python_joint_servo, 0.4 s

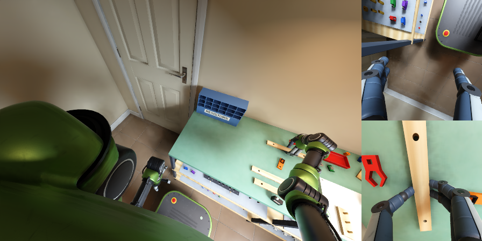R joints 21 42 50 16 -55 153, 733 -450 818, 0 -1 -100, -100 0 0, 27, tips 0 -22 144, 12 21 146, -12 21 146. L joints 9 -38 124 0 -110 0, 205 240 705, 25 4 -97, -95 -15 -26, 126, tips 0 75 145, 12 -74 147, -12 -74 147. Torso joints 579. Base. Camera 99 34 1577, 54 28 -79, 46 -89 0
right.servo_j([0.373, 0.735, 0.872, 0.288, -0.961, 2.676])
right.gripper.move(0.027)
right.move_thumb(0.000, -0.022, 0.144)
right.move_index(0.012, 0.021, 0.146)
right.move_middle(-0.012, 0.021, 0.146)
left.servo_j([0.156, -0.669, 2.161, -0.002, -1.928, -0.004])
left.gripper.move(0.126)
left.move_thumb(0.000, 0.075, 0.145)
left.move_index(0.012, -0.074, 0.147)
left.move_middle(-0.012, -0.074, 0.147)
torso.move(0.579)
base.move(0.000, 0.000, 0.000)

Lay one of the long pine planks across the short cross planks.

right.servo_j([0.499, 0.568, 1.262, 0.334, -1.210, 2.619])
right.gripper.move(0.012)
right.move_thumb(0.000, -0.007, 0.139)
right.move_index(0.012, 0.008, 0.142)
right.move_middle(-0.012, 0.008, 0.142)
